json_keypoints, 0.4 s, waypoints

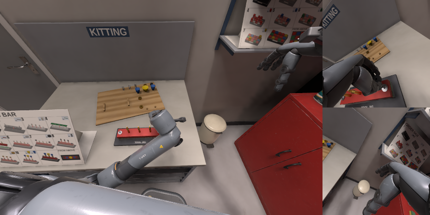R 521 -295 1266, 0 0 -100, 100 0 0, 96, tips 17 -13 122, 29 106 123, 6 107 125, -18 107 121. L 453 84 957, 1 -1 -100, -87 -50 0, 18, tips 17 -30 123, 25 -64 124, 6 -64 124, -14 -42 56. Base. Head 10 50. Camera 126 13 1500, 63 11 -77, 17 -98 0
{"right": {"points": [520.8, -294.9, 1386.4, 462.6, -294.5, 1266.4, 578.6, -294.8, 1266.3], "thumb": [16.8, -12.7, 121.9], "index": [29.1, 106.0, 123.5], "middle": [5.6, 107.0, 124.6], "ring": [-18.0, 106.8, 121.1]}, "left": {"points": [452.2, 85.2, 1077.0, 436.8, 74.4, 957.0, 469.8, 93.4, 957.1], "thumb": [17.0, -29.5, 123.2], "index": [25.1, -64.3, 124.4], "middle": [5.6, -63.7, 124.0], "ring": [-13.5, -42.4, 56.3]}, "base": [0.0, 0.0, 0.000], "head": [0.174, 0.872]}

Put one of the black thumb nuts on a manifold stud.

{"right": {"points": [521.1, -294.9, 1386.4, 463.0, -294.5, 1266.4, 579.0, -294.8, 1266.4]}, "left": {"points": [441.7, 79.8, 1073.7, 431.9, 73.0, 953.7, 451.3, 85.1, 953.6], "thumb": [19.0, -52.5, 115.2], "index": [24.1, -52.5, 120.5], "middle": [5.6, -53.1, 119.3], "ring": [-13.4, -42.1, 57.0]}}
